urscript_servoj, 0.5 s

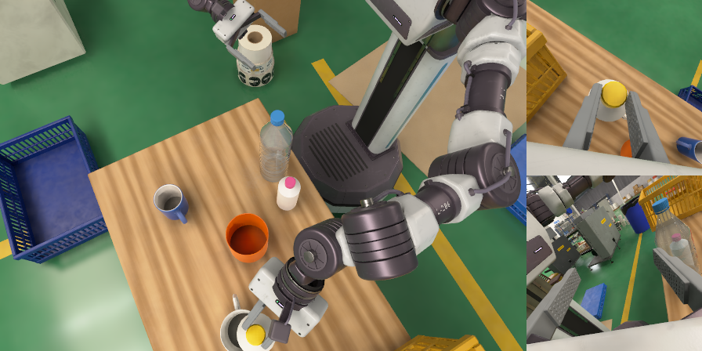R joints 46 49 -45 102 -59 51 -122, 412 -78 305, -31 95 -7, 91 27 -30, 104. L joints 88 47 -60 56 -70 -34 -77, 740 490 349, 63 24 -74, 35 -94 0, 32. Torso joints 711. Camera 719 476 996, -18 -34 -92, -88 47 0
servoj([0.8021, 0.8566, -0.7879, 1.7738, -1.0218, 0.8934, -2.1339]) # right
rq_move(0) # right
servoj([1.5377, 0.8165, -1.0541, 0.9708, -1.2226, -0.5931, -1.3447]) # left
rq_move(175) # left
set_torso([0.711])

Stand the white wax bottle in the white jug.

servoj([0.7996, 0.8578, -0.7853, 1.7796, -1.0198, 0.8912, -2.1311]) # right
servoj([1.5146, 0.7184, -1.0954, 0.8204, -1.0862, -0.5747, -1.4329]) # left
rq_move(217) # left
